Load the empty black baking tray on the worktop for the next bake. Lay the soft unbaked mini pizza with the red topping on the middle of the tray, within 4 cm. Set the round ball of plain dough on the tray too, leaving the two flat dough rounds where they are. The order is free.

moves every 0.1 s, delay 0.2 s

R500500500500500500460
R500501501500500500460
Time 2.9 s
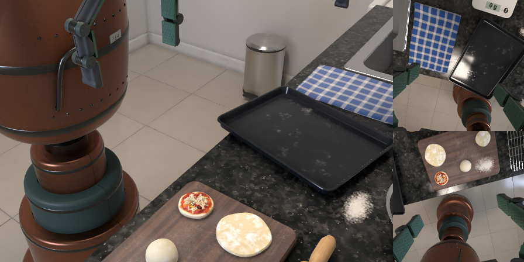C537 R480566380500600500440500420138e403528351 L584575472500600500440500420138e499531455

R501503501500500500460e499497501
R503507502500500500460e499494502
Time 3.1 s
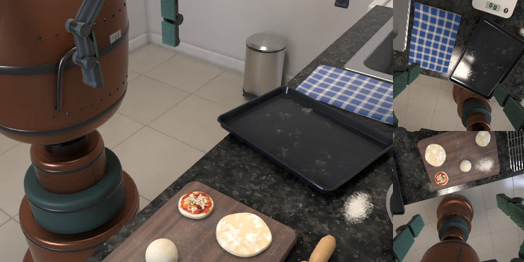C537 R480566380500600500440500420131e403528351 L584575472500600500440500420138e499532455

R506511502500500500460e501495502
R509517503500500500468e505500501
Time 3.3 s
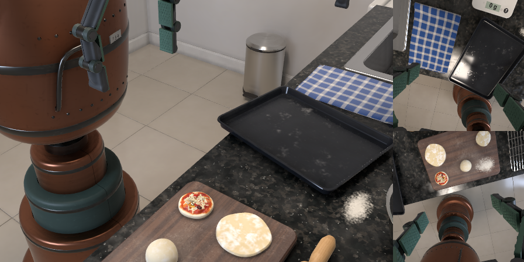C537 R481567380500600500440500420114e403527351 L584575472500600500440500420138e499532455

R511523505
R513528506
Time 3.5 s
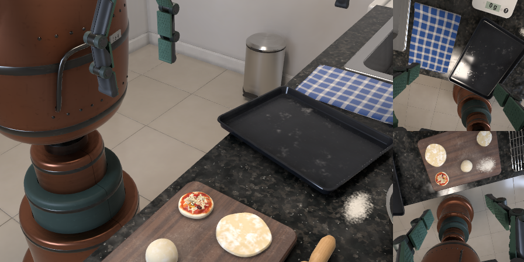C537 R482570380500600500440500420096e403527351 L584575472500600500440500420138e499531455

R515532507
R516535508
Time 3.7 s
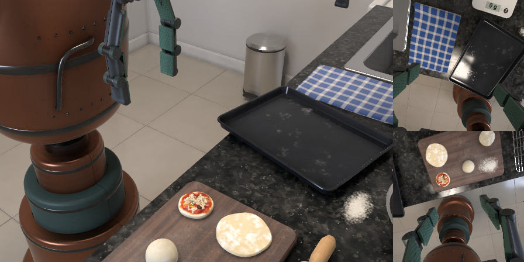C537 R484574381500600500440500420082e405528351 L584575472500600500440500420138e499531455

R517538508 L499499501
R518541508
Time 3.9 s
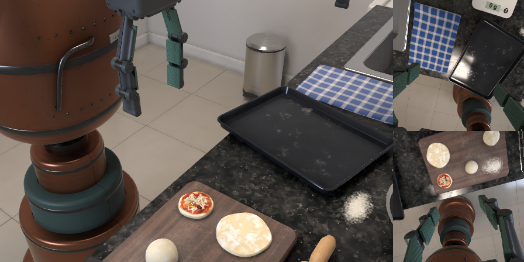C537 R487580382500600500440500420082e408531351 L584575472500600500440500420138e499532455

R518544508
R518546508
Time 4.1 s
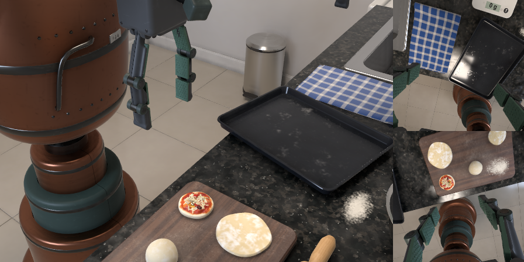C537 R490587384499600500440500420082e411534351 L584575472500600500440500420138e499531455

R516548507
R514548506e514521501
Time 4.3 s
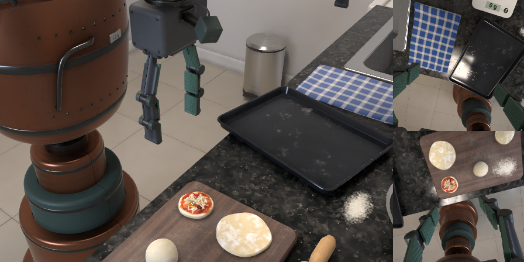C537 R493595385499600500440500420082e414538351 L584575472500600500440500420138e499531455

R512548506e513523501
R510546505e510526500
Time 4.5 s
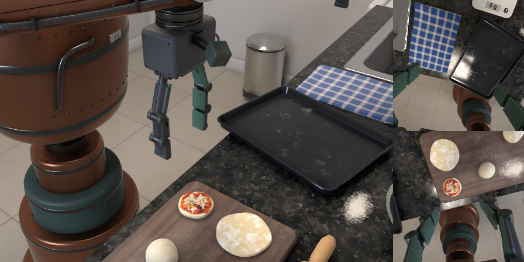C537 R496604386499600500440500420082e417542351 L584575472500600500440500420138e499531455

R508543504
R505538502
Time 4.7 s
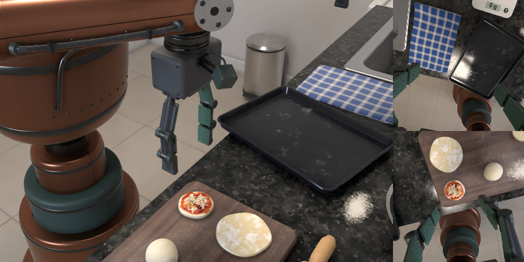C537 R498612387499600500440500420082e419546352 L584575472500600500440500420138e499532455

R504534502
R503529501
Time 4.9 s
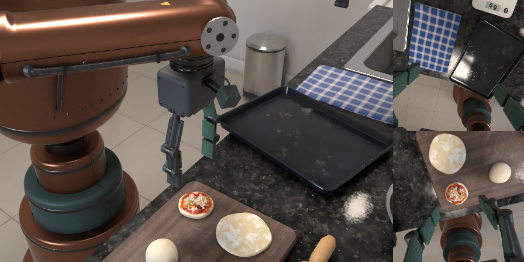C537 R499619387499600500440500420082e420550352 L584575472500600500440500420138e499532455

R502525501
R501519500
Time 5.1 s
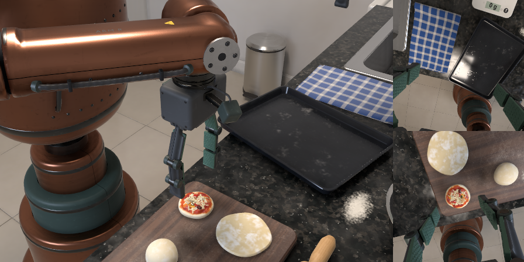C537 R500625388500600500440500420082e421553352 L584575472500600500440500420138e499532455

R500513500
R500507500
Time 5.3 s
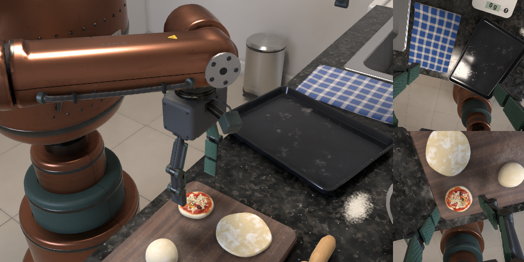C537 R500628388500600500440500420082e421554352 L584575472500600500440500420138e499532455

hold
hold
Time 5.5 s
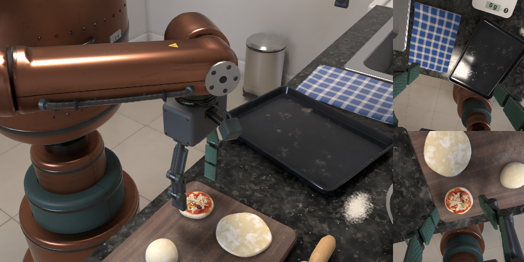C537 R500630388500600500440500420082e421556352 L584575472500600500440500420138e499532455

hold
R499501500
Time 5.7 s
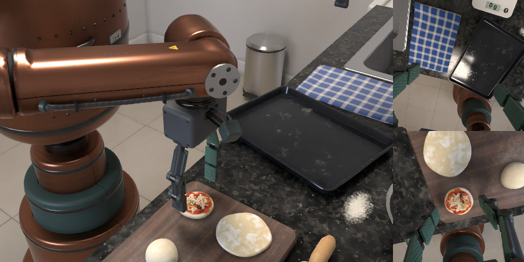C537 R500631388500600500440500420082e421556352 L584575472500600500440500420138e499532455

R499503500
R499506500
R500509500
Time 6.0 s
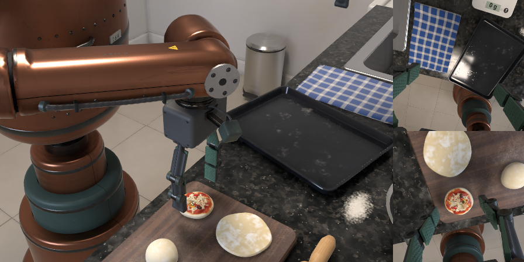C537 R500631388500600500440500420082e421556352 L584575472500600500440500420138e499532455

R500511500
R499513500
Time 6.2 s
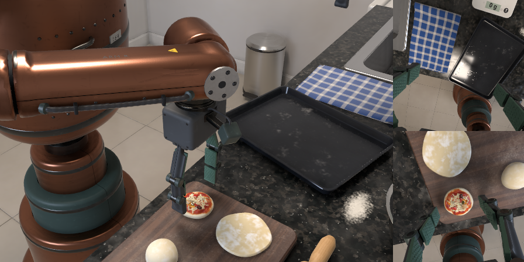C537 R500632387500600500440500420082e421557352 L584575472500600500440500420138e499532455

R499513500
R499512500
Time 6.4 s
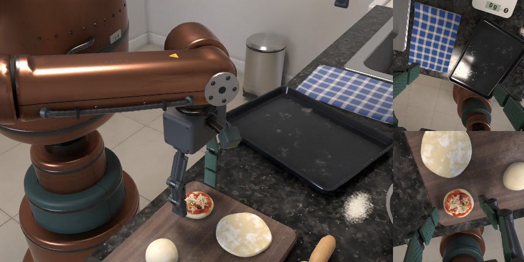C537 R500634387500600500440500420082e422558352 L584575472500600500440500420138e499532455

R500509500
R500506500
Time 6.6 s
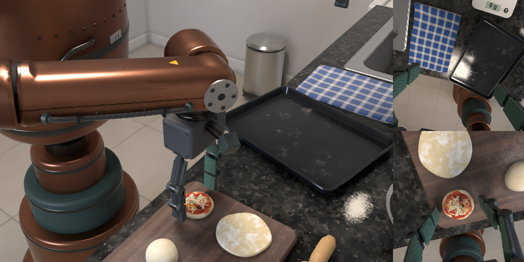C537 R500637387500600500440500420082e421559352 L584575472500600500440500420138e499532455

hold
hold
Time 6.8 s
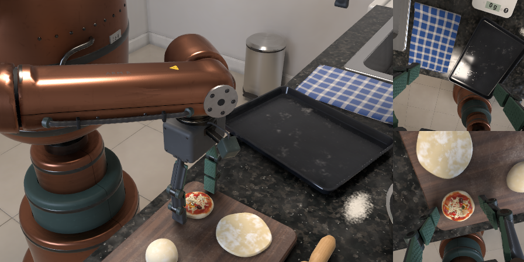C537 R500638387500600500440500420082e422560352 L584575472500600500440500420138e499532455

hold
R500500501500500500492
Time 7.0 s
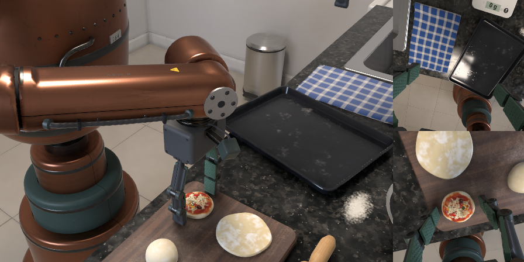C537 R500638387500600500440500420082e422560352 L584575472500600500440500420138e499532455

hold
hold
hold
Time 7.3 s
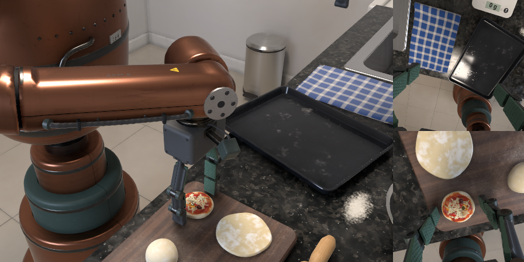C537 R500638387500600500440500420079e422560352 L584575472500600500440500420138e499532455

R499500500500500500494
hold
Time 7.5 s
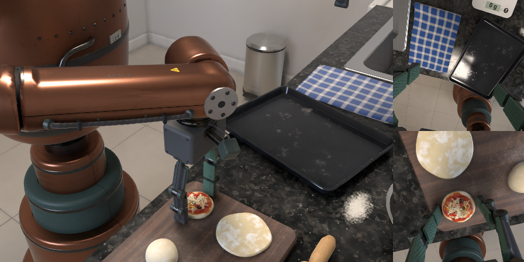C537 R500639387500600500440500420074e422560352 L584575472500600500440500420138e499532455

hold
hold
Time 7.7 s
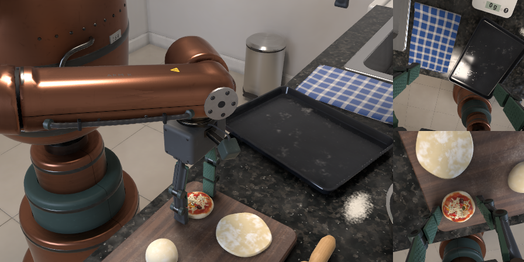C537 R500639387500600500440500420068e422560352 L584575472500600500440500420138e499532455

R500500500500500500496
hold
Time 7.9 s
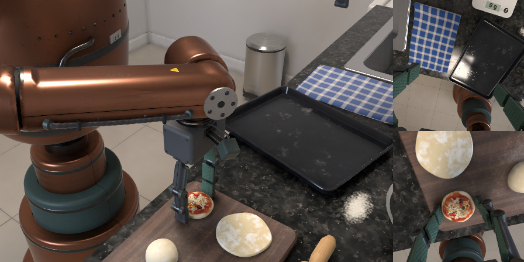C537 R500639387500600500440500420068e422560352 L584575472500600500440500420138e499532455

hold
hold
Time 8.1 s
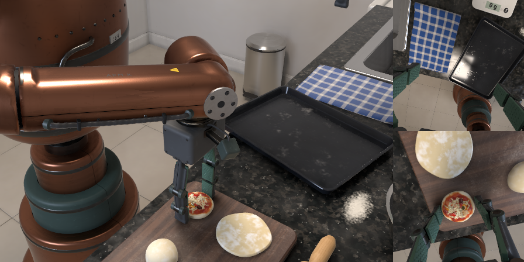C537 R500638387500600500440500420064e422560352 L584575472500600500440500420138e499532455

R500500501500500500495
hold
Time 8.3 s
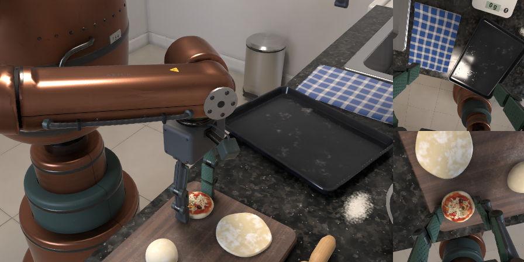C537 R500638387500600500440500420064e422560352 L584575472500600500440500420138e499532455

hold
hold
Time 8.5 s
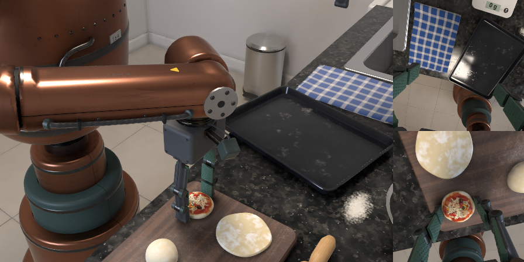C537 R500638387500600500440500420059e422560352 L584575472500600500440500420138e499532455

hold
hold
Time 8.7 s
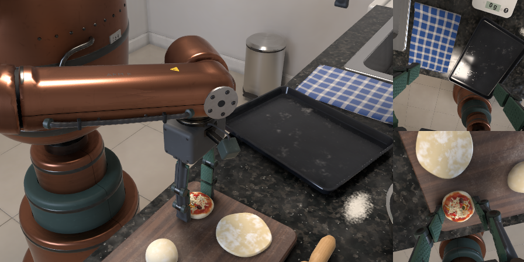C537 R500638387500600500440500420059e422560352 L584575472500600500440500420138e499532455

hold
hold
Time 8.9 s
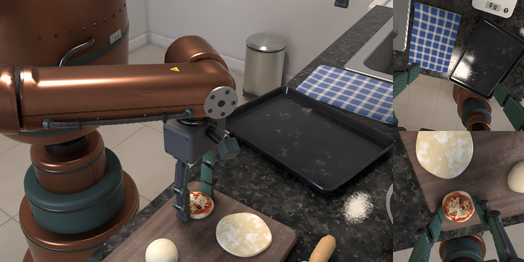C537 R500638387500600500440500420059e422560352 L584575472500600500440500420138e499532455

R500499500
R500497500
R500494501
R500491502
R500489502
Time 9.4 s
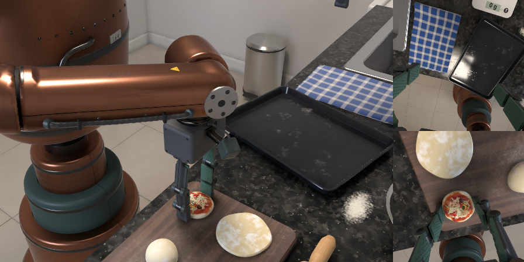C537 R500638387500600500440500420059e422560352 L584575472500600500440500420138e499532455

R501488502
R502488502
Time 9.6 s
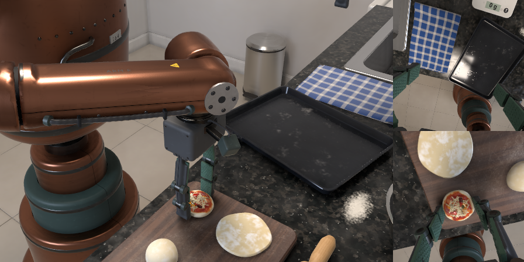C537 R500636388500600500440500420059e422559352 L584575472500600500440500420138e499532455

R503490502
R503492502
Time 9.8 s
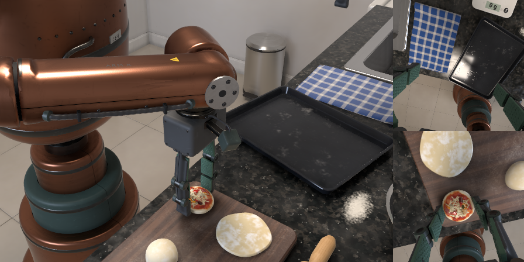C537 R500634388500600500440500420059e422558352 L584575472500600500440500420138e499532455

R502494502
hold
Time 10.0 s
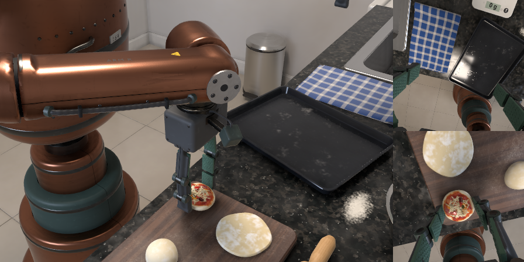C537 R501633388500600500440500420059e422557352 L584575472500600500440500420138e499532455

hold
hold
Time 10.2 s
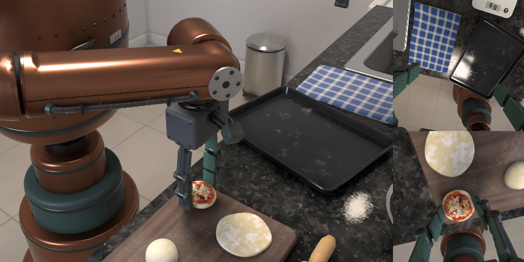C537 R501632389500600500440500420059e423557352 L584575472500600500440500420138e499532455

R501499502 L501499502e499497501
R503499503 L502499503e501492503
R506499506 L504498506e501488505
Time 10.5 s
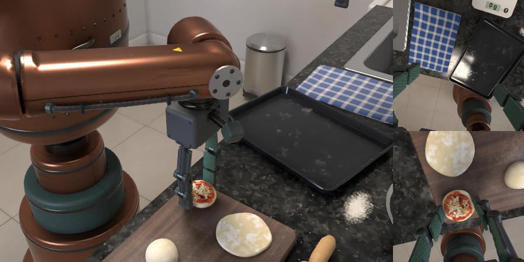C537 R501632389500600500440500420059e423557352 L584575472500600500440500420138e499531455

R509499509 L505497509e504486507
R513499513 L508495512
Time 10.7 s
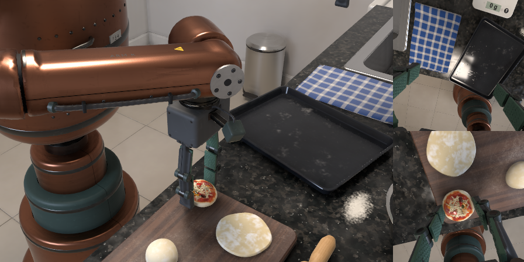C537 R502632390500600500440500420059e424557353 L585575473500600500440500420138e499530456

R517498517 L510494514
R520498521 L512493517
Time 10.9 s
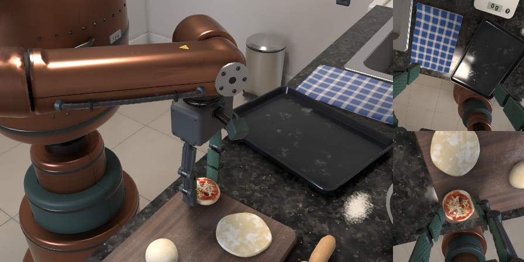C537 R504631391500600500440500420059e426557354 L586574475500600500440500420138e500527457

R523499524 L513492518
R526499526 L514492519
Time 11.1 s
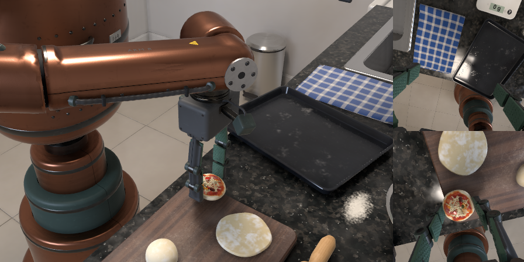C537 R507631395499600500440500420059e430557356 L588573477500600500440500420138e503526459

R528498529 L514492519
R531498532500500499500 L514493520
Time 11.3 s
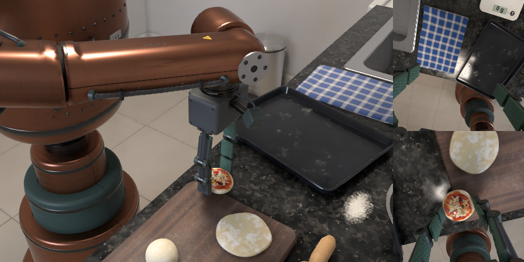C537 R512631399499600500440500420059e435558359 L590572481500600500440500420138e505525461

R533499533 L514493520
R535500534 L512492519
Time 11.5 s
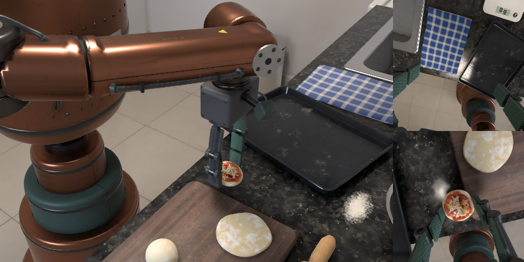C537 R517631404499600500440500420059e441558364 L593571484500600500440500420138e508525464

R536501535 L511493517
R536501535 L509494514
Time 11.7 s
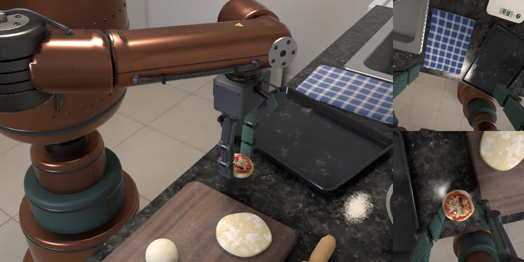C537 R523631410499600500440500420059e447558369 L595569487500600500440500420138e511524466

R536501535 L508496512
R536500536 L506497509
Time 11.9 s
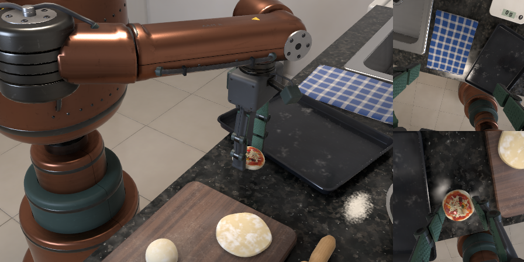C537 R529631416499600500440500420059e453559375 L597568490500600500440500420138e513523468

R535501536 L504498506
R534501536
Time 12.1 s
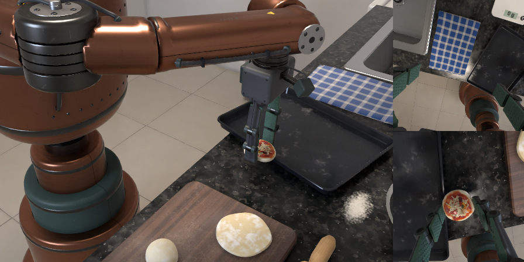C537 R536631422499600500440500420059e459560383 L599568492500600500440500420138e514523470

R533502535
R532502533
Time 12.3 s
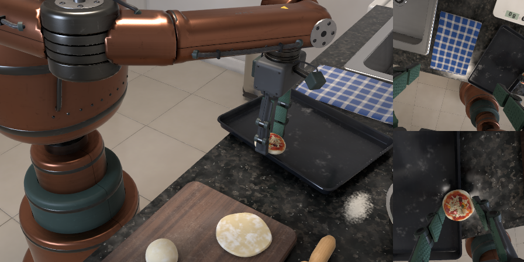C537 R542632429499600500440500420059e464560391 L599568492500600500440500420138e515523470

R531502531
R529503528
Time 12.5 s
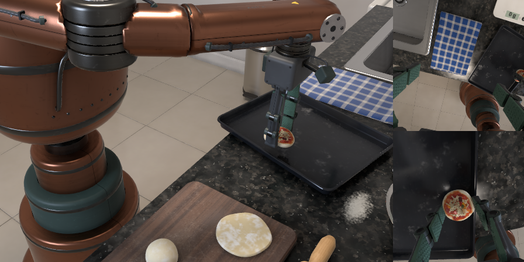C537 R548632434499600501440500420059e469560400 L599568492500600500440500420138e515523470

R525506525
R519511520
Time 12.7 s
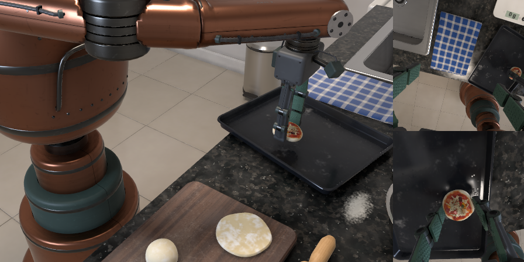C537 R553633440499600501440500420059e472561409 L599568492500600500440500420138e515523470

R514516514
R509518508
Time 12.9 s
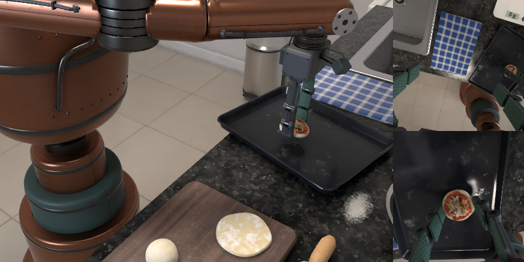C537 R557634444499600501440500420059e474562417 L599568492500600500440500420138e515523470

R505517504
R502513502
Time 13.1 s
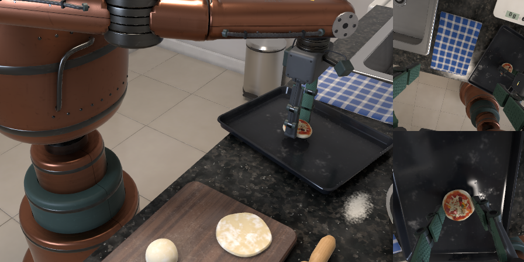C537 R558637445499600500440500420059e475564422 L599568492500600500440500420138e515523470

R501508500
R500504500
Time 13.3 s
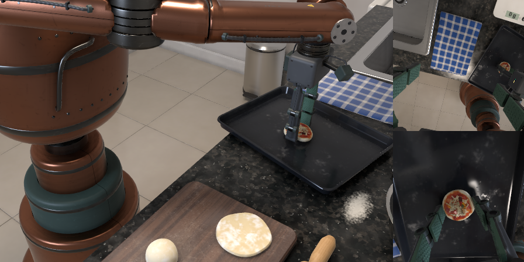C537 R559640446500600500440500420059e475566424 L599568492500600500440500420138e515523470

hold
hold
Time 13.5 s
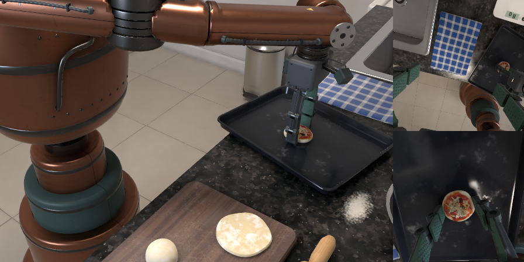C537 R559641446500600500440500420059e475566424 L599568492500600500440500420138e515523470

hold
R500500500500500500509
hold
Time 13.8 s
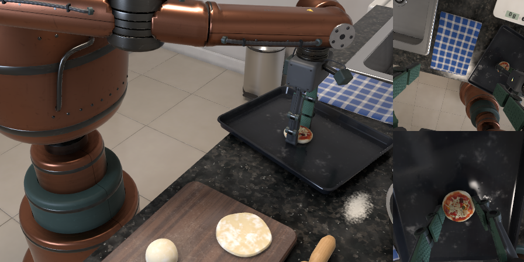C537 R559641446500600500440500420059e475566424 L599568492500600500440500420138e515523470

hold
hold
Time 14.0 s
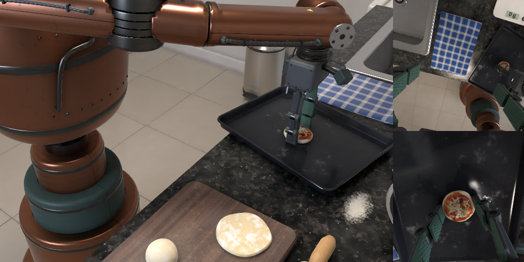C537 R559641446500600500440500420060e475566424 L599568492500600500440500420138e515523470

R499499500500500500512
hold
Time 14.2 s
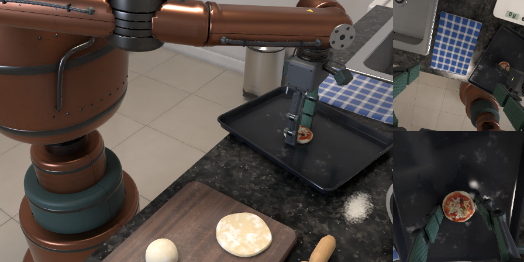C537 R559641446500600500440500420068e475566424 L599568492500600500440500420138e515523470

hold
hold
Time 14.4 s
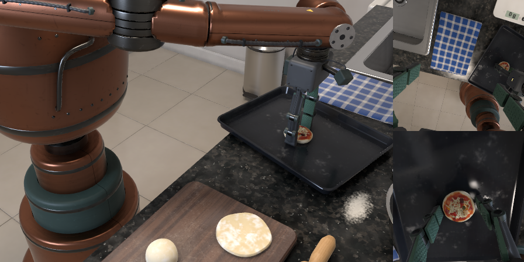C537 R559641446500600500440500420075e475566424 L599568492500600500440500420138e515523470

hold
hold
